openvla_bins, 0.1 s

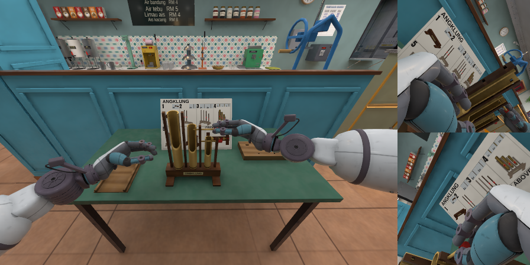R 73 -12 505, -100 2 2, 1 -39 92, 2, tips 21 47 152, 34 68 154, 8 70 154. L -175 74 472, 100 0 1, 1 55 -84, 20, tips 21 -38 153, 30 -78 154, 5 -78 155. Base. Head 0 33. Camera 523, 0 -84 -55

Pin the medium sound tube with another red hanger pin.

127 128 128 128 128 128 0 128 128 128 128 128 128 128 128 128 128 128 128 128 128 128 43 128 128 128 128 128 128 128 128 128 128 128 128 128 128
